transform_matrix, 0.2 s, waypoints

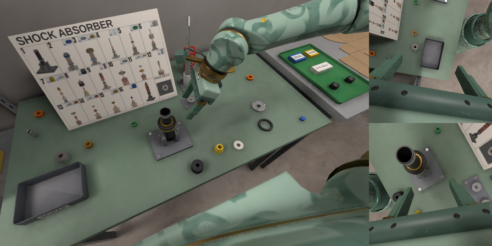R 448 -160 165, 12 42 -90, 96 -28 0, 74. L 434 323 359, 0 -35 -94, -100 0 0, 110. Camera 162 -27 546, 50 -21 -84, -39 -92 0
right matrix: 0.253 0.960 0.117 0.448 0.866 -0.279 0.415 -0.160 0.431 -0.004 -0.902 0.165; gripper: 0.074
left matrix: -0.005 -1.000 0.003 0.434 -0.938 0.004 -0.348 0.323 0.348 -0.004 -0.938 0.359; gripper: 0.110

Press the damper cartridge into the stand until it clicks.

right matrix: 0.412 0.882 0.230 0.471 0.766 -0.472 0.436 -0.211 0.493 -0.003 -0.870 0.170
left matrix: -0.011 -1.000 0.005 0.434 -0.938 0.009 -0.345 0.324 0.345 -0.008 -0.938 0.359
